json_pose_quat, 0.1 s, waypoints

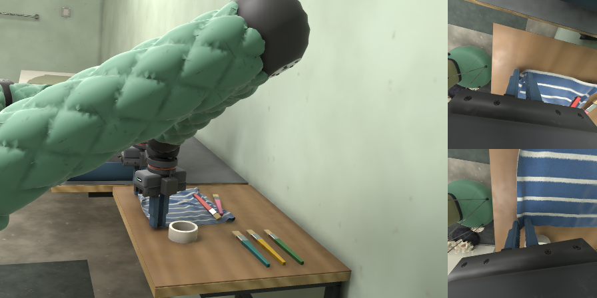R 575 190 18, 0 1 -100, 96 27 0, 12. L 596 406 17, 0 0 -100, 100 -9 0, 14. Camera 215 -846 476, 43 87 -24, 90 -41 11
{"right": {"position": [0.575, 0.190, 0.018], "rotation": [0.001, -0.605, -0.796, -0.003], "gripper": 0.012}, "left": {"position": [0.596, 0.406, 0.017], "rotation": [0.002, -0.738, -0.675, -0.001], "gripper": 0.014}}

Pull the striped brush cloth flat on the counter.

{"right": {"position": [0.573, 0.191, 0.019], "rotation": [0.001, -0.608, -0.794, 0.000], "gripper": 0.003}, "left": {"position": [0.593, 0.405, 0.017], "rotation": [0.001, -0.738, -0.674, 0.000], "gripper": 0.016}}
